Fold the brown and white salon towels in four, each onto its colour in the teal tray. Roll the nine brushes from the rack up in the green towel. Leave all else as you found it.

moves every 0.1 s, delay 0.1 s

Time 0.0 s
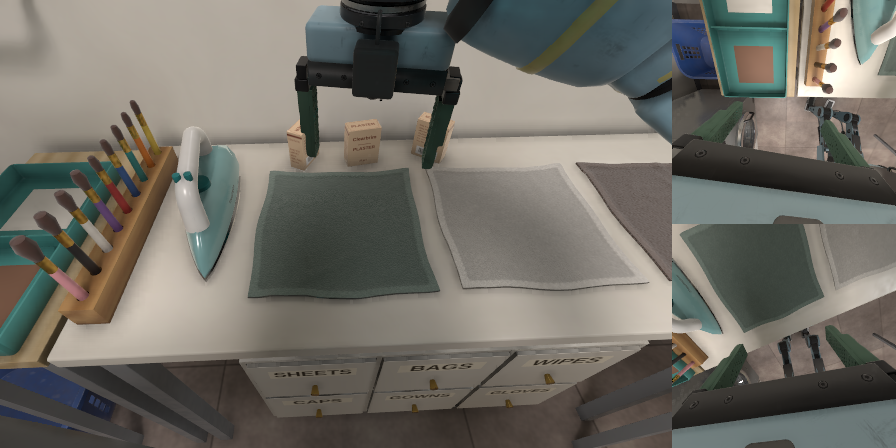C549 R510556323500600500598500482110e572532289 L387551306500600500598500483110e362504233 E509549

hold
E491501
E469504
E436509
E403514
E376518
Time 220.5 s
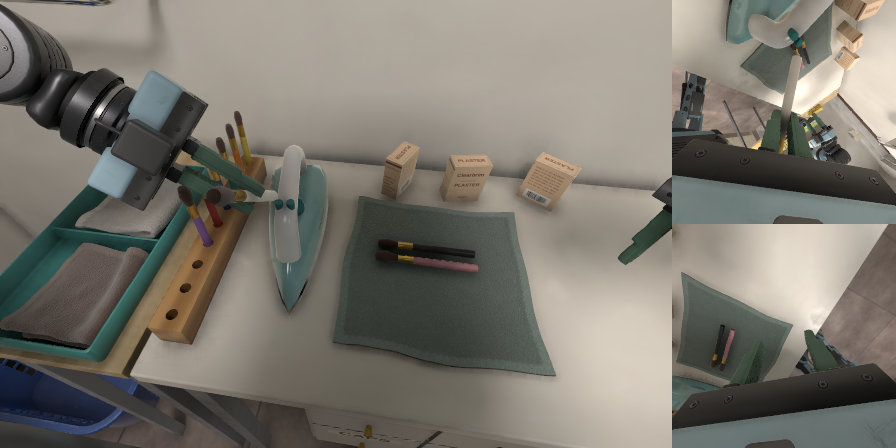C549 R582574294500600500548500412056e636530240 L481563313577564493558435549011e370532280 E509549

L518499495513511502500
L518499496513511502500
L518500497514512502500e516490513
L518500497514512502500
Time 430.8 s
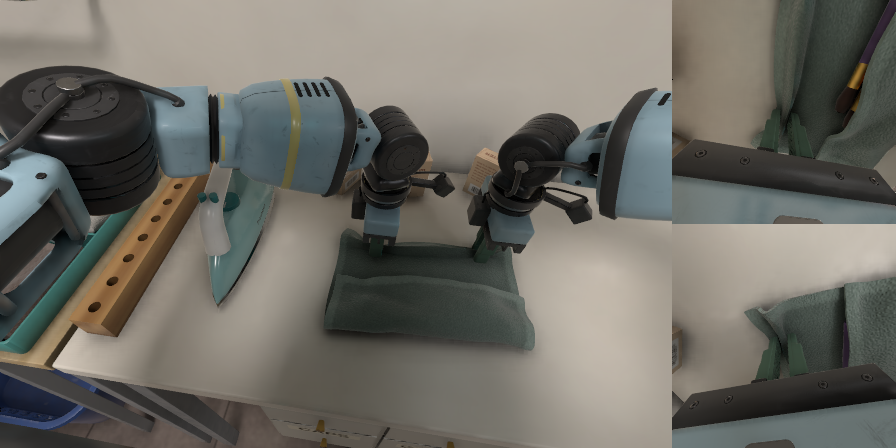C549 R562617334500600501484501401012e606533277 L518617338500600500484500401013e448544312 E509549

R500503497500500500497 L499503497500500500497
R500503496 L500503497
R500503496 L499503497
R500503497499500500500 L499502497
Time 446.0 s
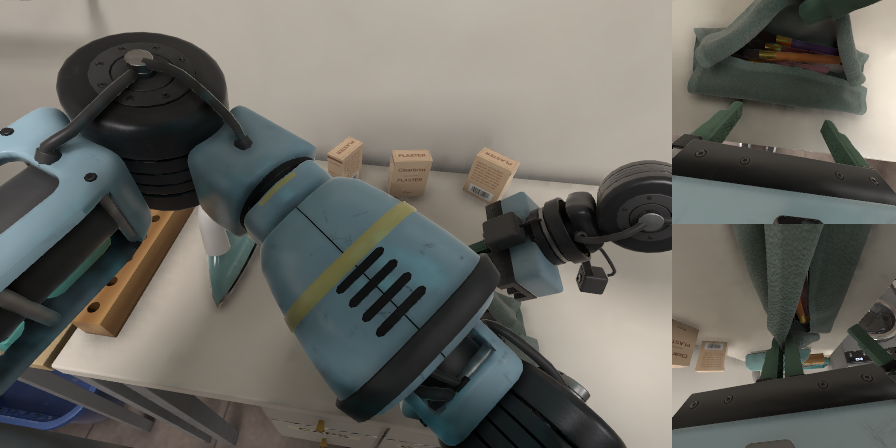C549 R536597313438576518484510402005e628536256 L532606283509588546598500482110e469536305 E509549

hold
hold
hold
hold
L504503501502499500491e506497497
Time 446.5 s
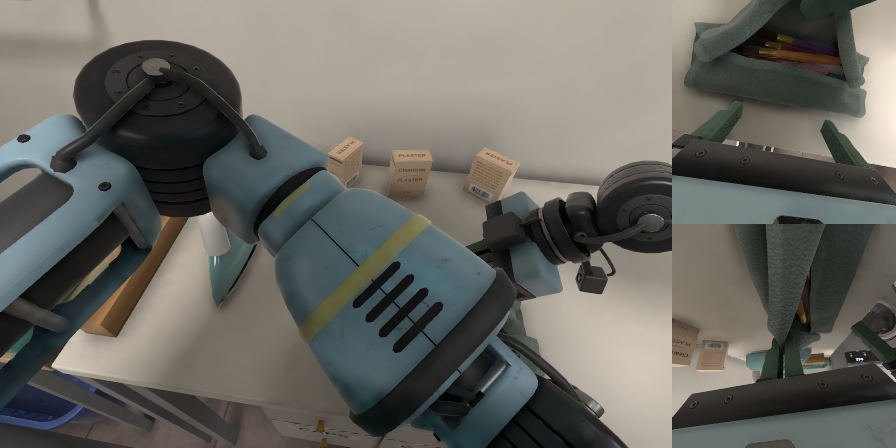C549 R536597313438576518484510402005e628536255 L532607283508588547599500484110e471537304 E509549

L507505503505499499500e510499495
L505504503e506509498
R500500500 Le499517502
Le496520503
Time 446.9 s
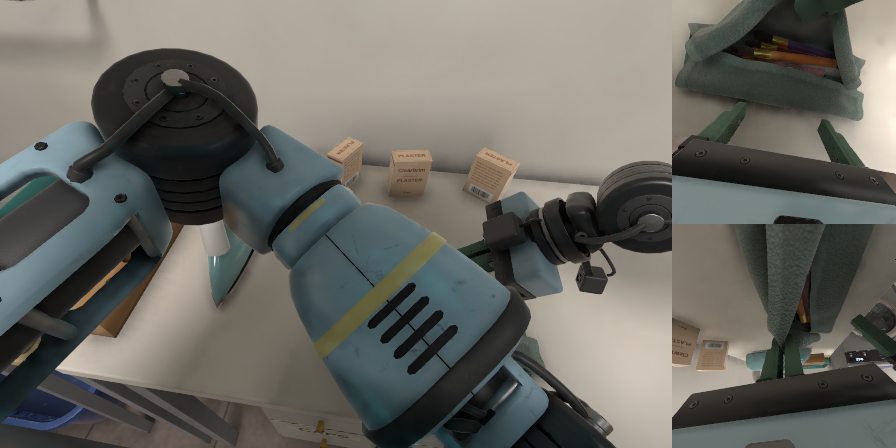C549 R536597313438576518484510402005e628535255 L534608284508585551599500485101e473537303 E509549

L501500501501499500492e499516501
L503504502504499500500e505511498
L505505503506499499491e509506495
L505505504507498499500e509506495
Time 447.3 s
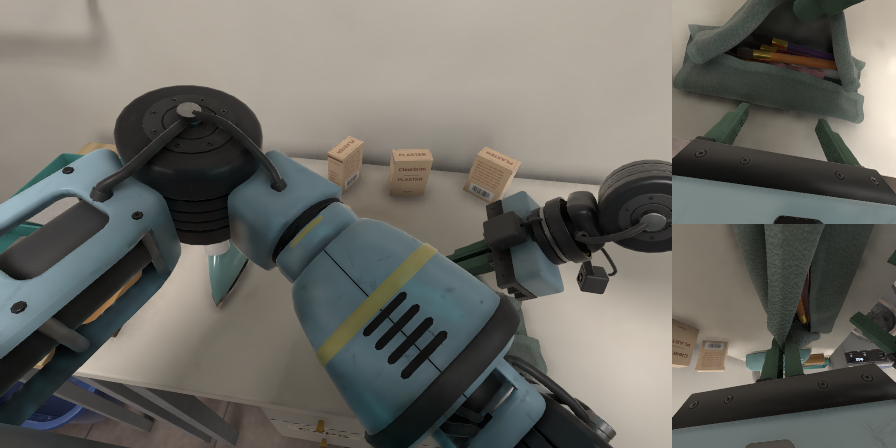C549 R536597313438576518484510402005e628536255 L535609285508583555599500486086e473544303 E509549

L503505505506498499497e507508496
L501506505505499500500
L501505505504499500497
L500504505503499499500e500507499
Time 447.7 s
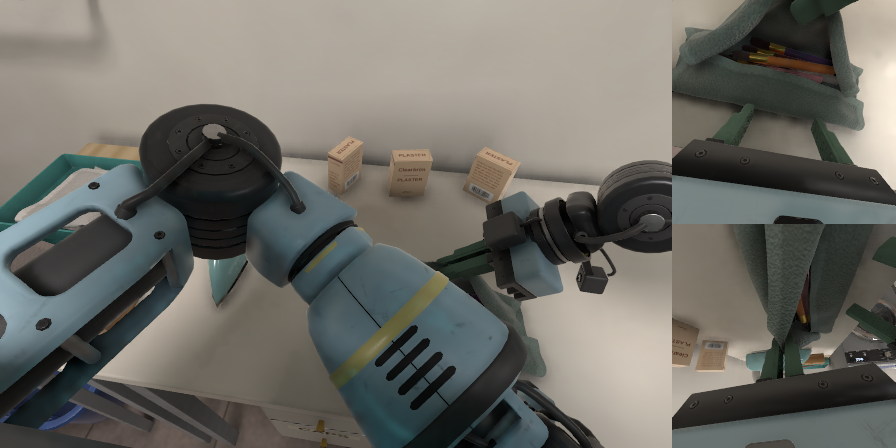C549 R536597313438576518484510402005e628536255 L536611287507579561599500488078e476547302 E509549

L500503504503500499500e499509500
R500500500 L500501502
R500500499
R500498499
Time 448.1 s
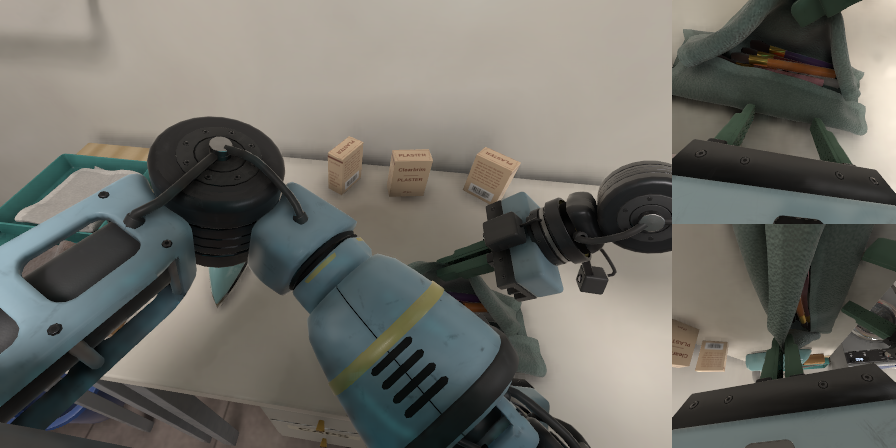C549 R536597313438576518484510402005e628536255 L537612288508576564599500488078e476549301 E509549

R500498498
R500498498
R500498497
R499497496
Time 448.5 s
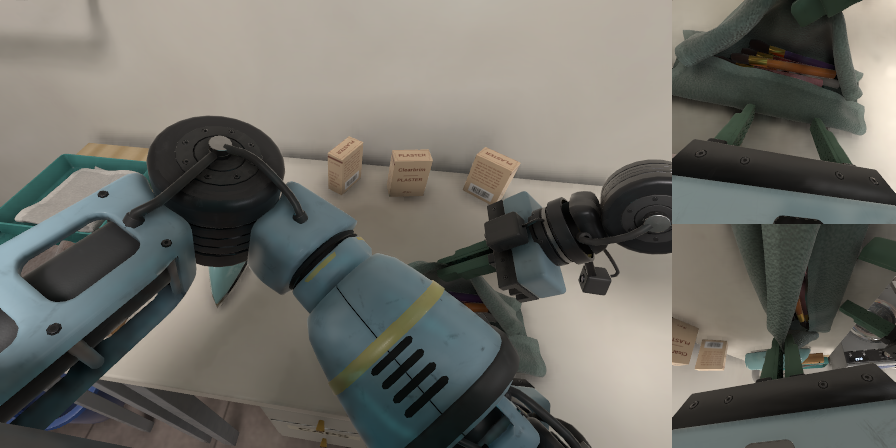C549 R536596312438576518484510402005e628535255 L537612288508576564599500488078e476549302 E509549

R499497496
R499497496
R500496495
R499495495
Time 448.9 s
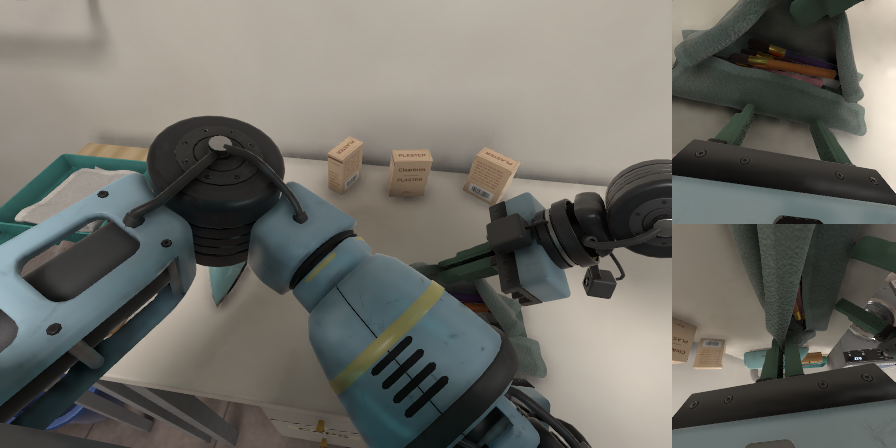C549 R536595310438576518484510402005e629535254 L537612288508576564599500488078e476549302 E509549

R499495495
R499495494
R499496495
R499497497
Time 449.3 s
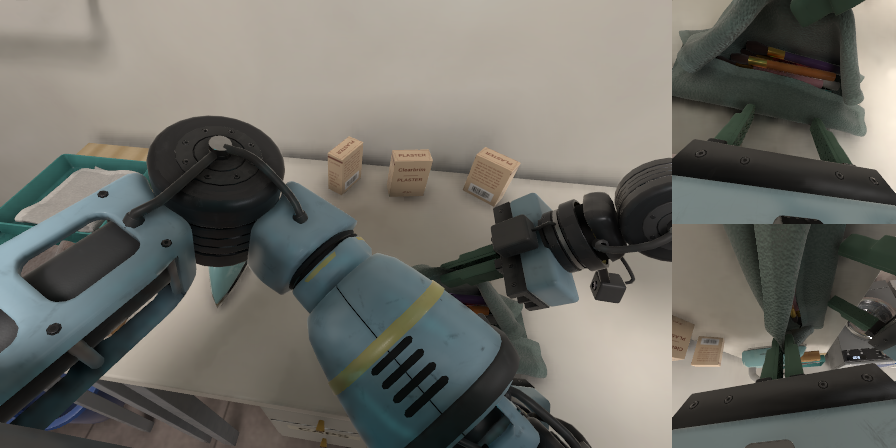C549 R536593308438576519484511402005e630534253 L537612288508576564599500488078e476549302 E509549

hold
R500500500
hold
hold
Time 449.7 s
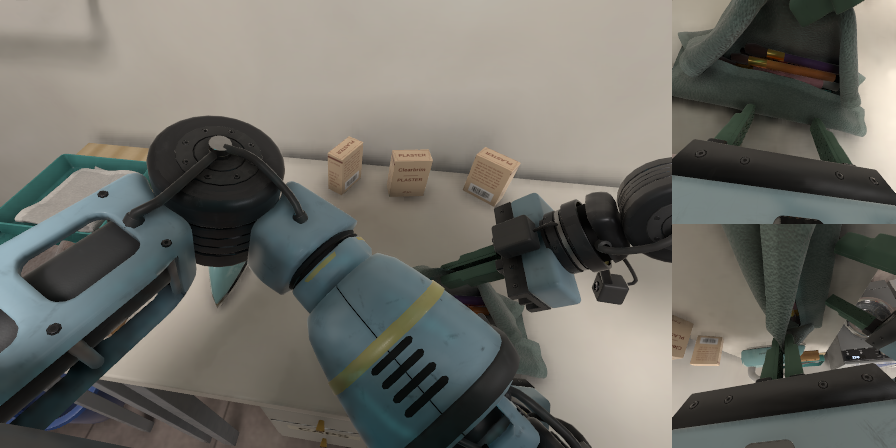C549 R535592307438576518484510402005e630533252 L537612288508576564599500488078e476549302 E509549

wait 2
L500500502
L500500504
L501500505
L501499504
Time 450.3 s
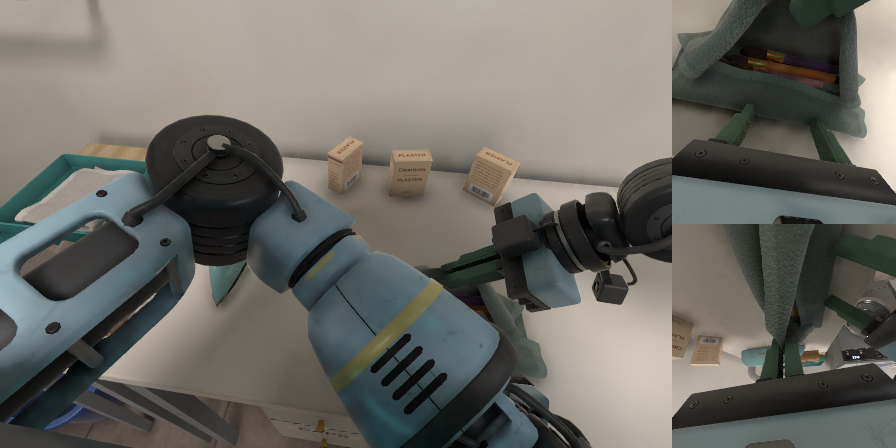C549 R535592308438576518484510402005e630534252 L537612289508576564599500488078e476549302 E509549

L501499504
L501500504
L501500504
L501500504
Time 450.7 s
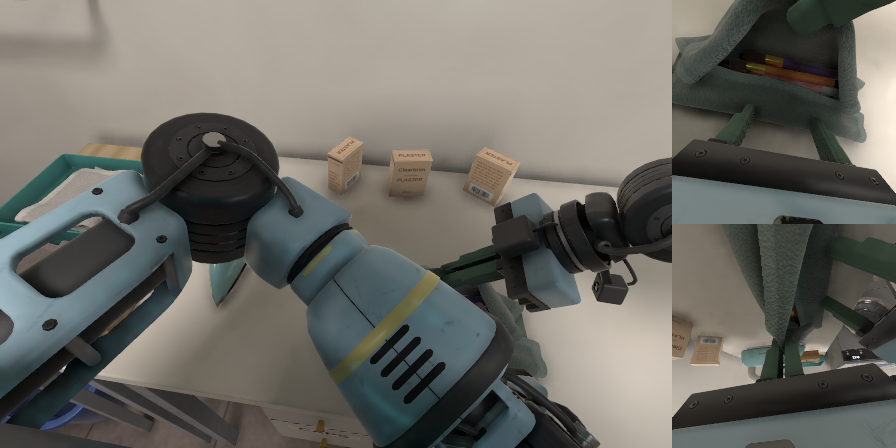C549 R535592308438576518484510402005e630534252 L537612291508576564599500489078e475549302 E509549

L501499505
L500499505
hold
hold
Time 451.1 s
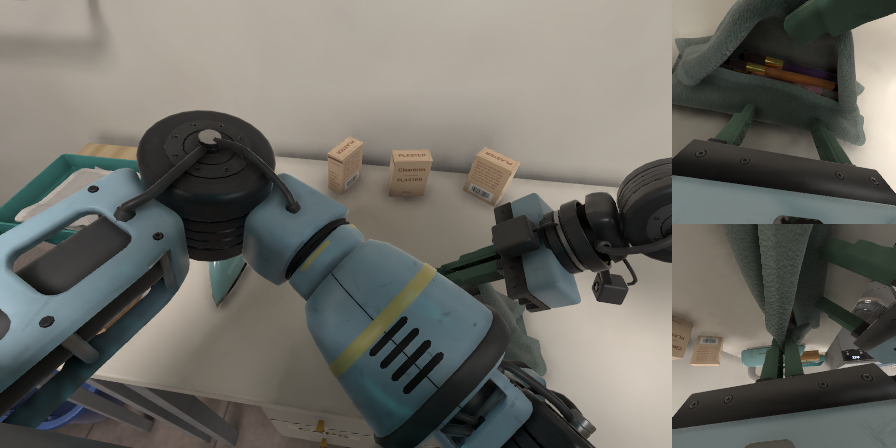C549 R535592308438576518484510402005e630534252 L537612292508577564599500489078e474549303 E509549

hold
hold
L501499502
L501499504
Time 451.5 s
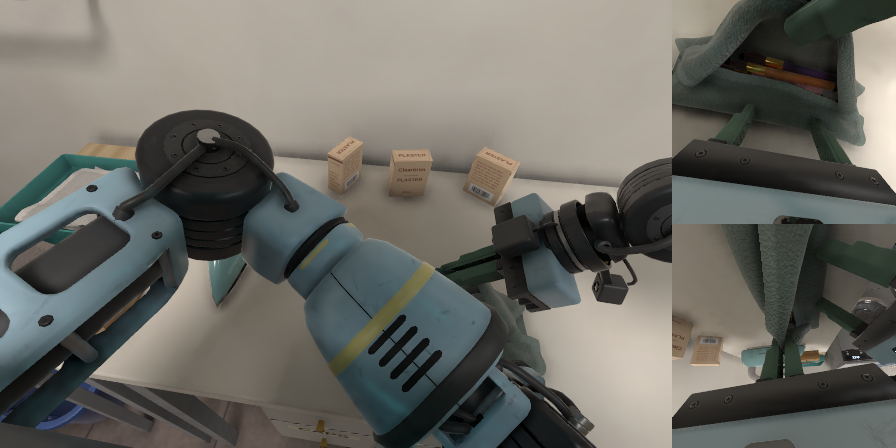C549 R535592308438576518484510402005e630534252 L537612293508576564599500488078e474549303 E509549

L501498505
L501498505
L501498505
L500499505
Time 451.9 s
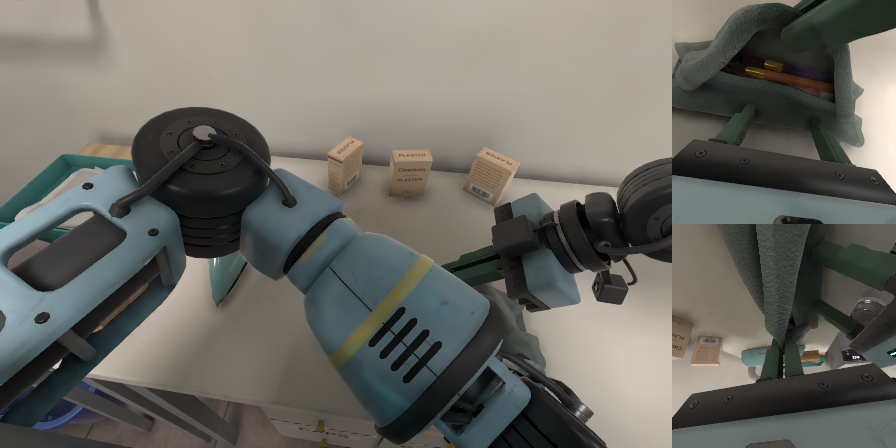C549 R535592308438576518484510402005e630534252 L538611294508576564599500488078e474548303 E509549

L500499505
L501499505
L501498505
L501499505
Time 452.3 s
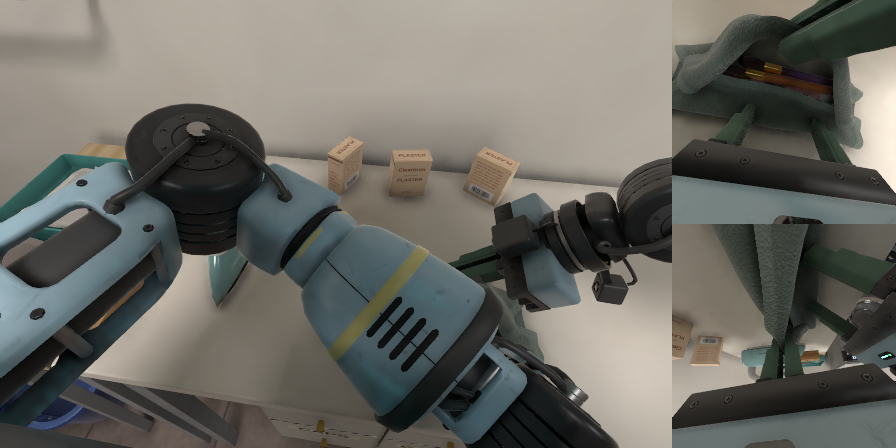C549 R535592308438576518484510402005e630534252 L538611296508576564599500489078e473548304 E509549

L501499505
R500500500499500500500 L501499504
R500500500498500500500 L501499504
L501499505
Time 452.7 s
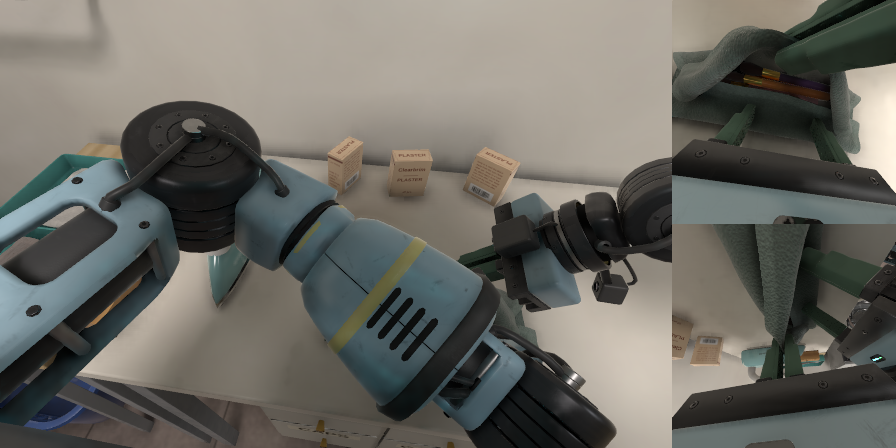C549 R535592308438576518484510402005e630534252 L538610298508576564599500489078e472547304 E509549

R500500501499500501500 L500499505
R500500501498500501500 L500499504
R501500501 L501499504
R500500501499500500500 L501499505
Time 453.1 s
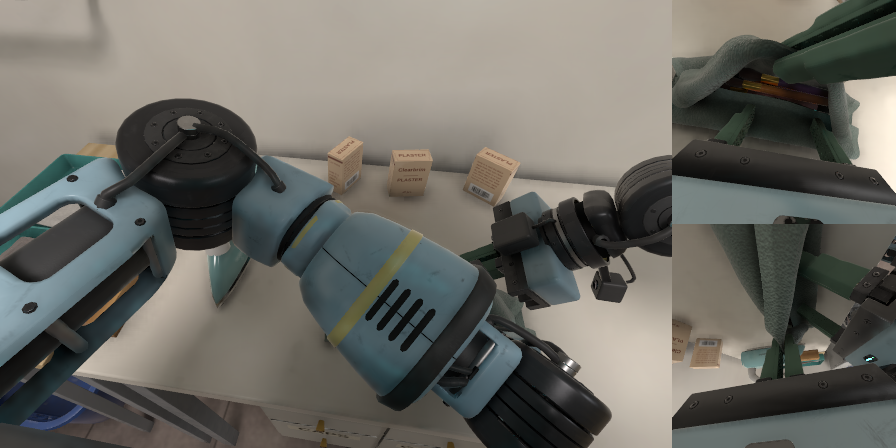C549 R535593308437576516483507402005e630534253 L539610300508576564599500488078e471547304 E509549

R500500501499500500500 L501499505e500496500
R500500502498500500500 L501499505
L501500504
R500501501499500500500 L500500504
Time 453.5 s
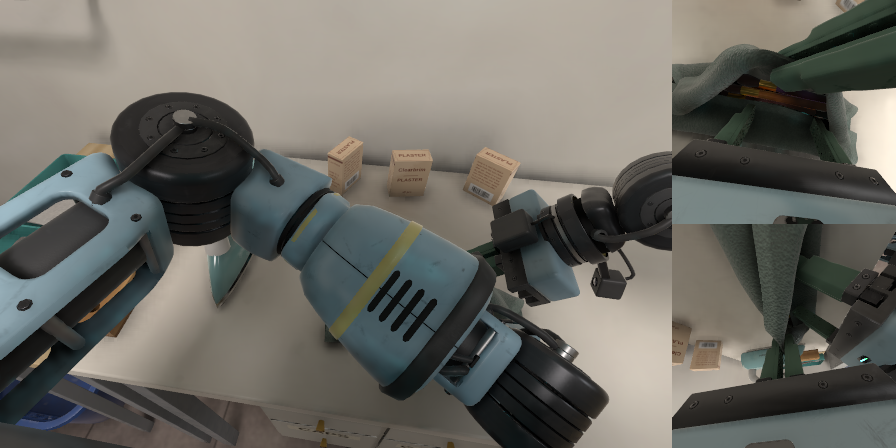C549 R536593308437576514483505402005e629534254 L539609303508576564599500488078e471546305 E509549

L500500503
hold
hold
hold
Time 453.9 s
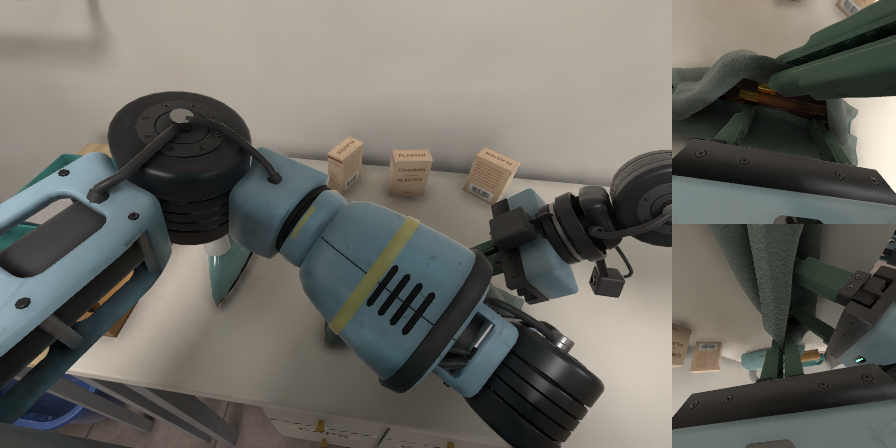C549 R536593309437576514483504401005e629534254 L539609304508576564599500488078e470546305 E509549

hold
R500500502498499500500 L500501499
R500500505497499501500 L500503498
R500500506496500501500 L500504499
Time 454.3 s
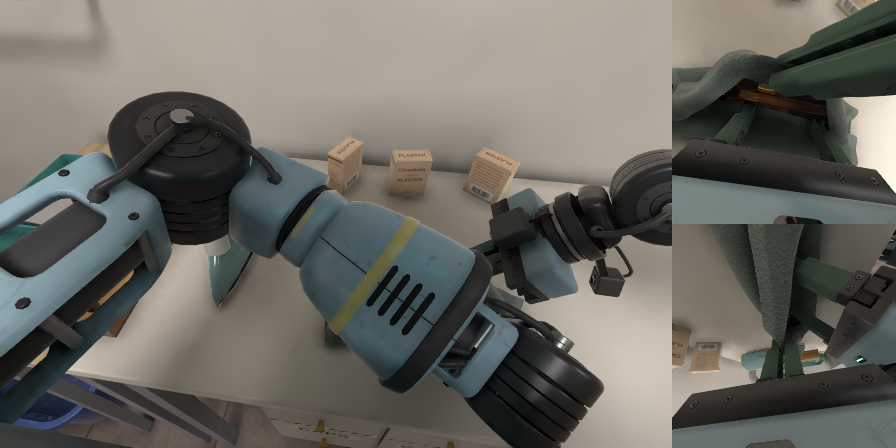C549 R536593309437577513484503401005e629535254 L539609304508576564599500488078e470546305 E509549

R501501506496500501500 L500503500
R501501506496500501500
R501501506496500501500
R501501506496500500500 L500500501
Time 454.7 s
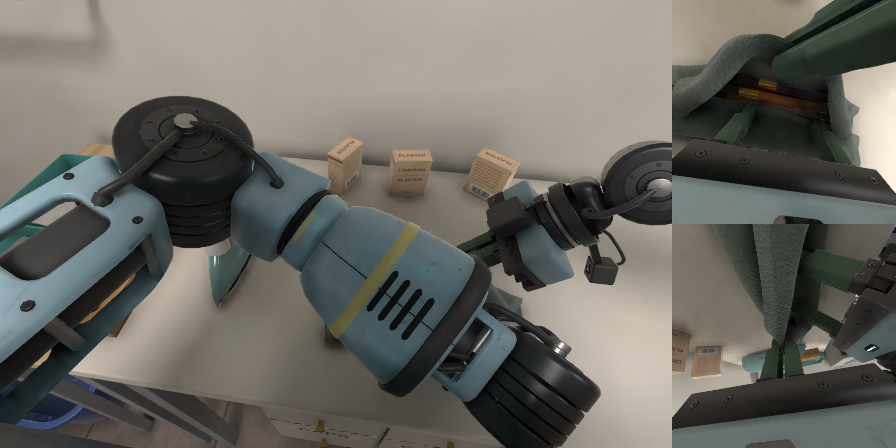C549 R536593312436576508484497401005e627536257 L539610304508576564599500488078e470547305 E509549

R501501506496500500500 L500500502
R501500506495500501500 L500500504
R501501506495500501500 L501500504
R501502506495500501500 L501500505
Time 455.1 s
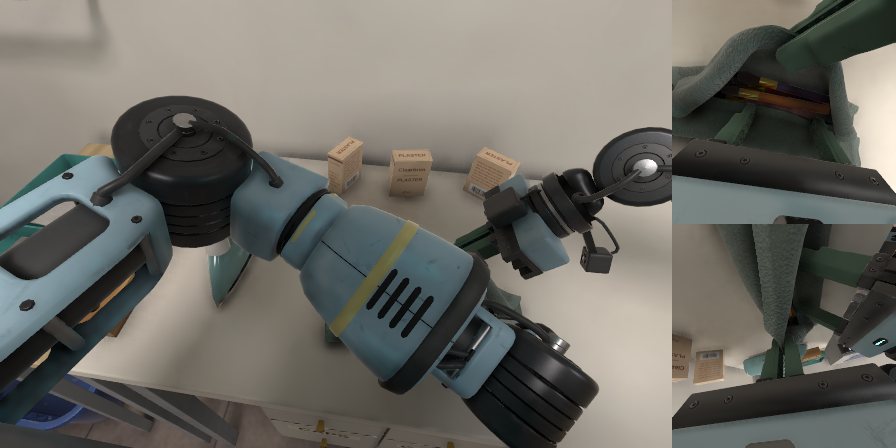C549 R536593314435576503484491402005e626537259 L539610304508576564599500488078e470547305 E509549

R501501507496500501500 L500500505
R501501507496500500500 L500500506
R501501507495500500500 L501500507
R501502507495500501500 L501500508
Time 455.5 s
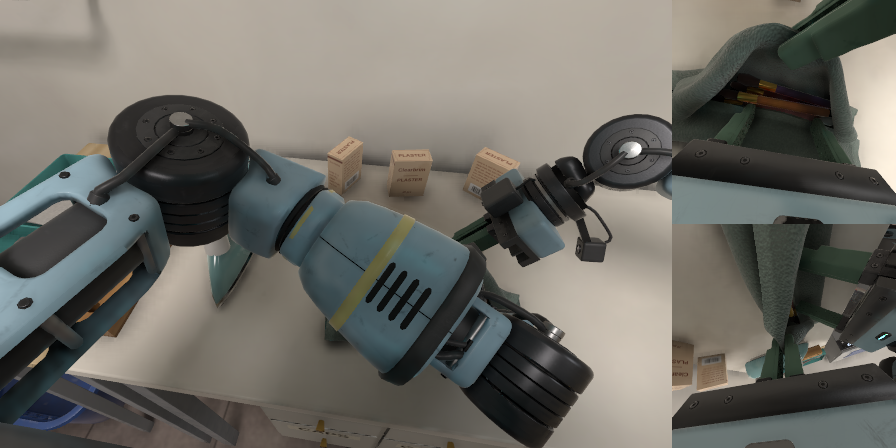C549 R537594317434576499484484402005e624539262 L539610306508576564599500488078e469547305 E509549

R501502507496500501500 L501500509
R501502508496500501500 L502500509
R501501507496500501500 L502500509
R501501504497500500500
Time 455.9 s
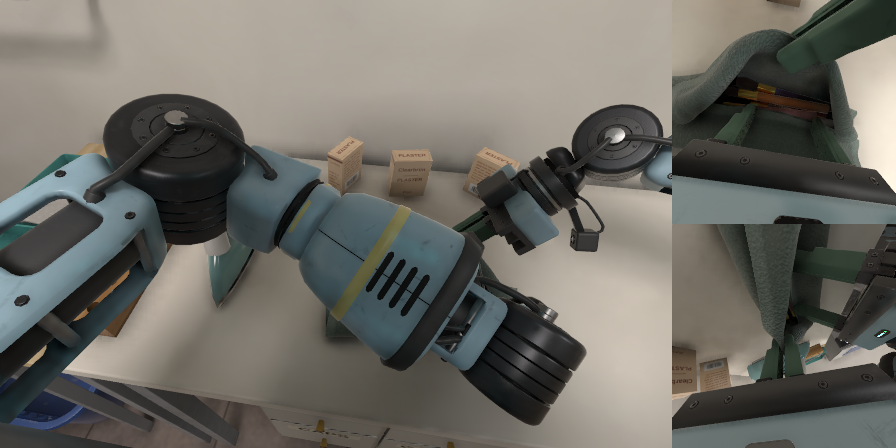C549 R537595320434574494485478404005e621540265 L540610310508576564599500489078e469547306 E509549

L500500502
hold
R500500500
hold
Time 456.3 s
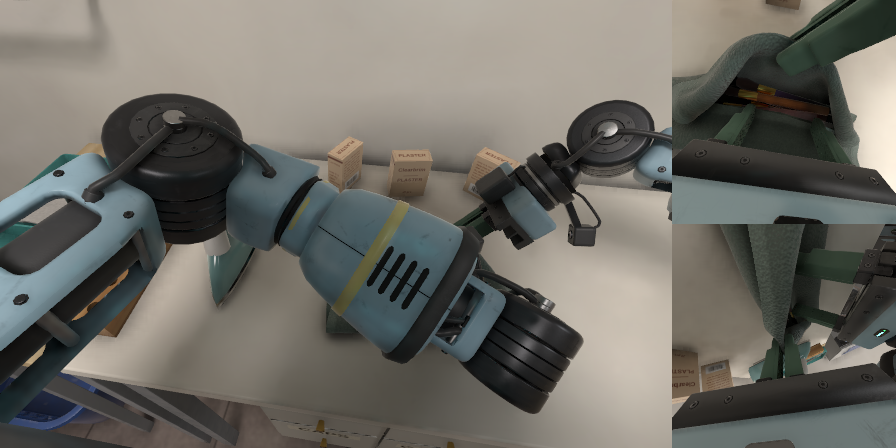C549 R538595321434574492485476404005e620541266 L540610311508576564599500489078e468547306 E509549

hold
R500501504499500500500 L497494496498507503496e496489502
R501502507498500501500e496499504 L494487492496514507492
R501502508e495499505 L492484491496516508493
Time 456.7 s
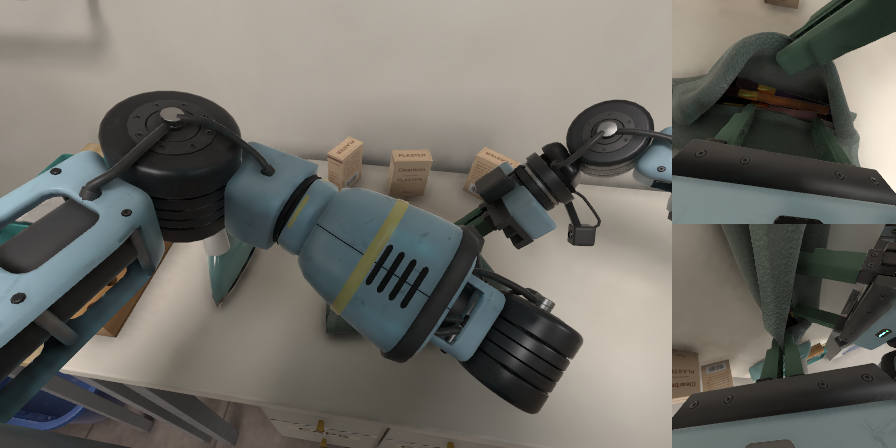C549 R538595322434574492484476404005e620541266 L540609311509577563599501485078e467545306 E509549

R501501507499500500500 L493486492496516508500
R501502506498500500500 L495491494496516508497
R501501505 L496494496496516507494
R501501504 L496497497496517507500
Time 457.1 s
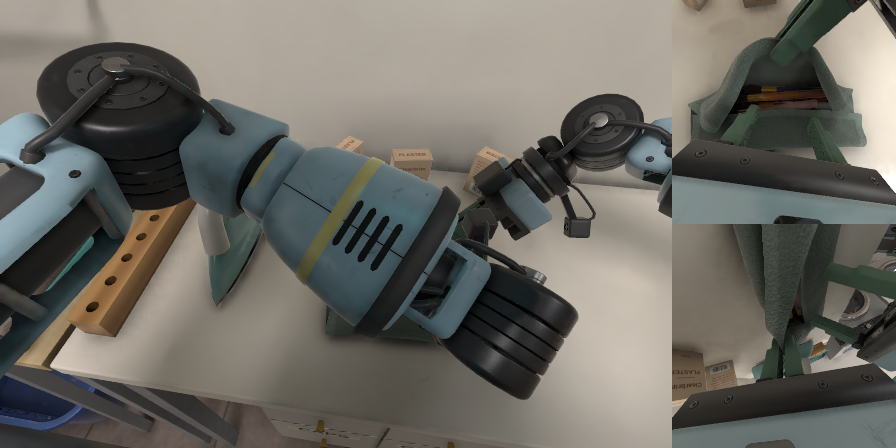C549 R538595325433574490485473405005e618540268 L537603307513582555591512461067e462538308 E509549

R500501503499500500500 L497499498496517508496
R500501503 L498501499496516508500
R500501503 L498501499496516508497e493493501
R501501503 L497501499496516508500
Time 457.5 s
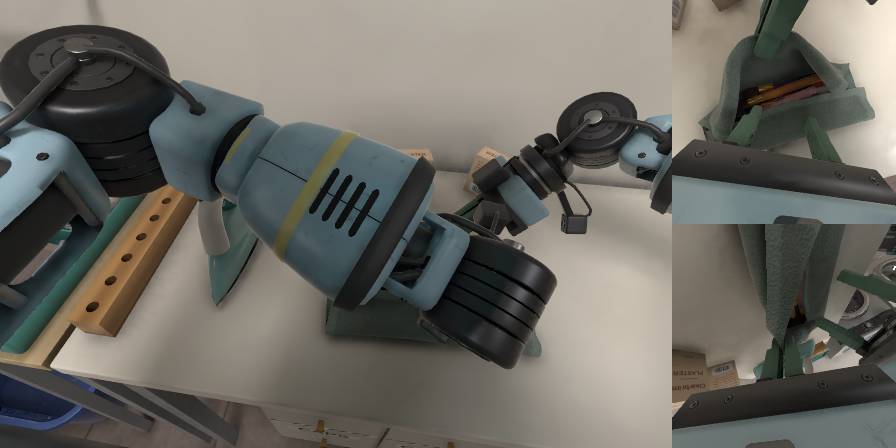C549 R538596327433573489485472405005e617541269 L536602306517587547577518438061e457536309 E509549

R501501503 L497501499496516508497
R500501502 L497501499496516507500
R500501502499500500500 L498500499496516507496
R500501502 L498501499496517508500
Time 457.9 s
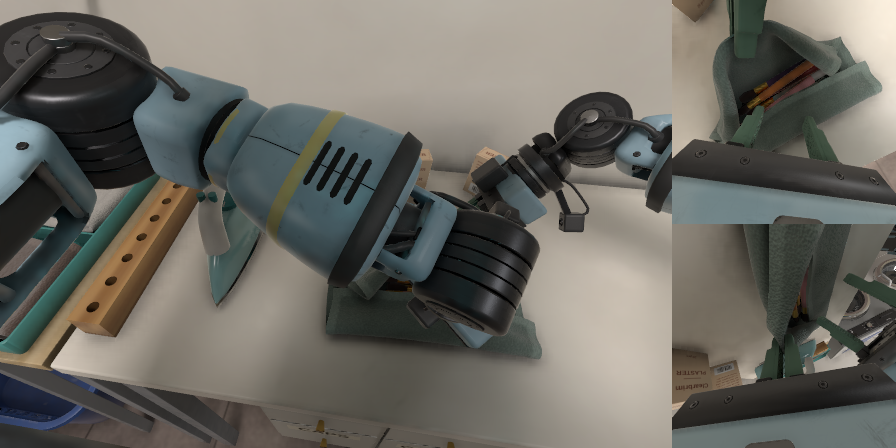C549 R539597328433573489485472405005e616542270 L534603306517591537557522421055e454534309 E509549

R500501502 L498501499496517508497
L497501499496516508500
R500500501 L497501500496516508497e501496499
R500500502499500500500 L498501500496516507500
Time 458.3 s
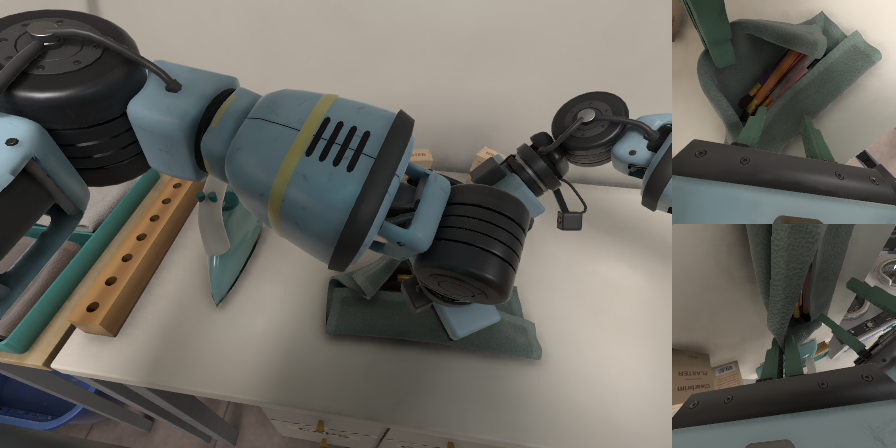C549 R539597329433573489485472405005e616542270 L533603305514595528533522408048e453534310 E509549

L498501499496516507496
R500502500 L498503499496517508500
R501500501 L498501500496517508497
L498501500496516508500
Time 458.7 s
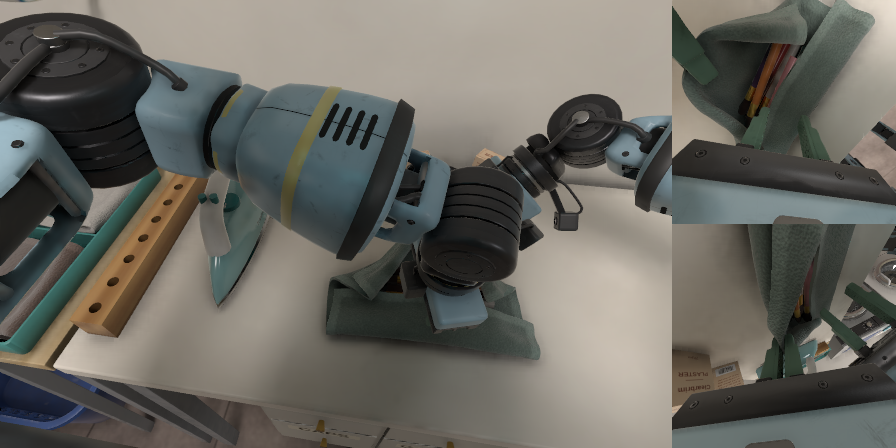C549 R539598329433573488485471405005e615543271 L532605305508598519506519402041e454534310 E509549

L499501500497515507500
L499501500498510504500
hold
L500500500
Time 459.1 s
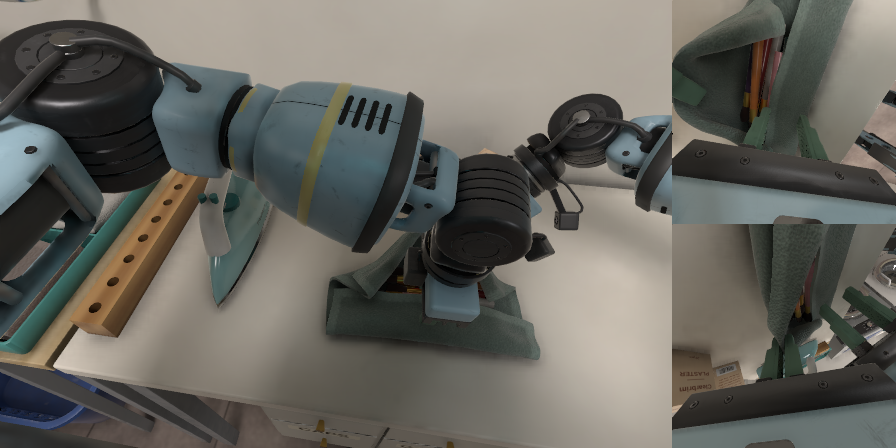C549 R539598330433573489485471405005e615543271 L532606305502599514484514402038e456535309 E509549

hold
hold
hold
R501503506500500500500
R502507513502500500500
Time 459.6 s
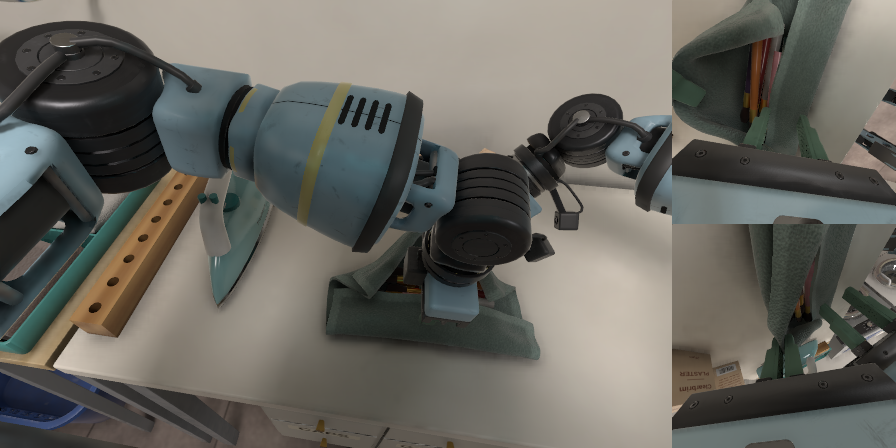C549 R539598330433573489485471405005e615543271 L532606305502599514484514402038e456535310 E509549

R502510515503500500500
R502511514503501499500
R502513514505501499500
R503515514506500499500
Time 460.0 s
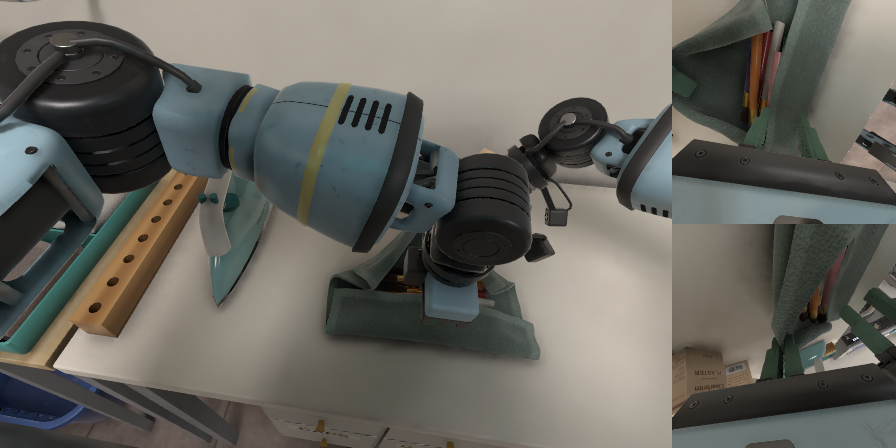C549 R540603336434574492484476404005e612545274 L532606305502599514484514402038e456535309 E509549

R502516512506500499500
R501515512507500499500
R501513510506500499500
R502510508505500499500
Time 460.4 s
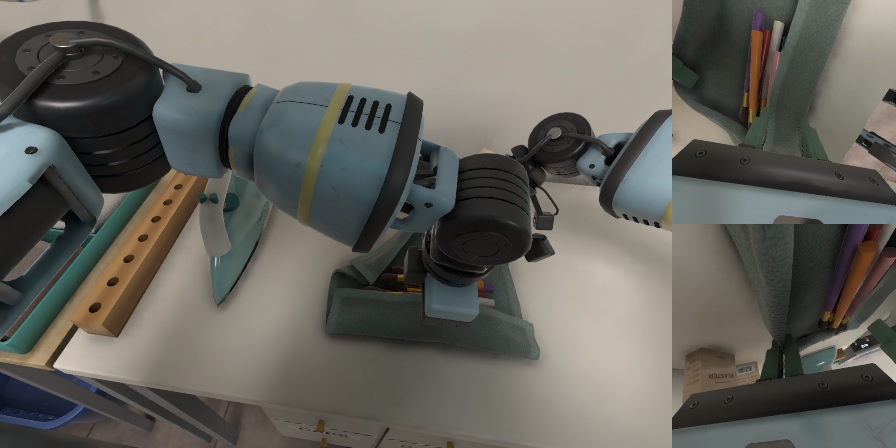C549 R541609342435576499484485402005e610549275 L532606305502599514484514402038e456535309 E509549

R502507506504500499500
R501505505503500500500
R500503503502501500500
hold
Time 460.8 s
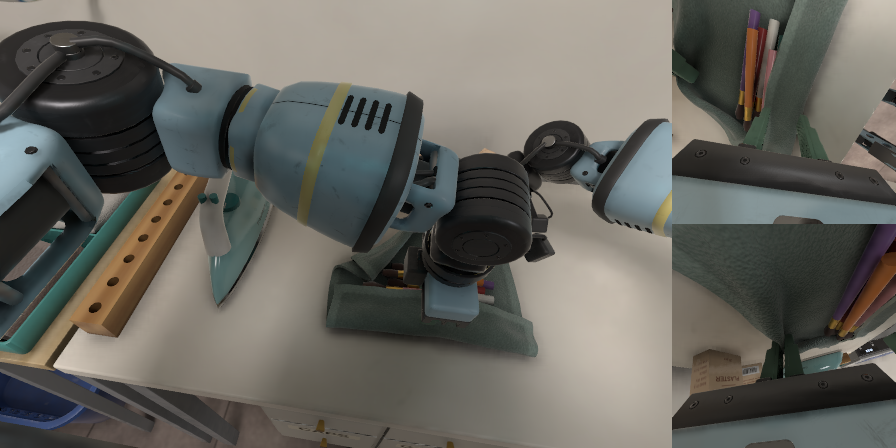C549 R541612344435576503484490402005e610551275 L532606305502599514484514402038e456535309 E509549

R500499500501500500500
hold
R500500500 L499500501500500500492
L494500509
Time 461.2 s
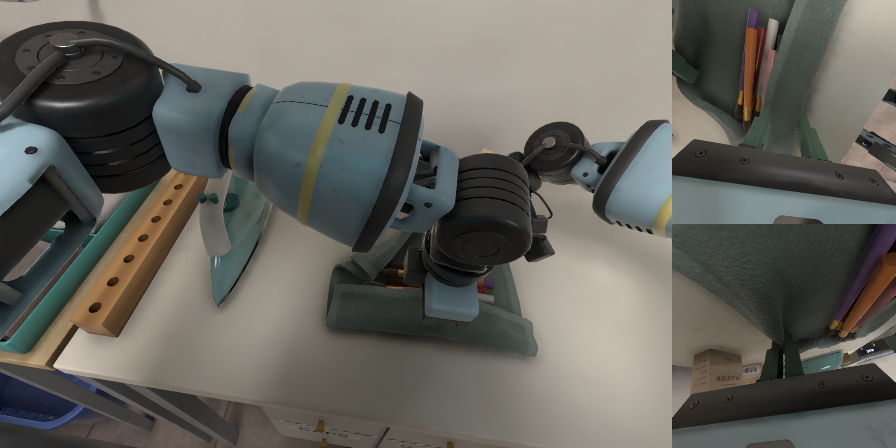C549 R541612344435576503484490402005e610551275 L532606305502599514484514402038e456535310 E509549

L489500517500500500485
L486500521
L486500520500500500492
L486500520e487497502
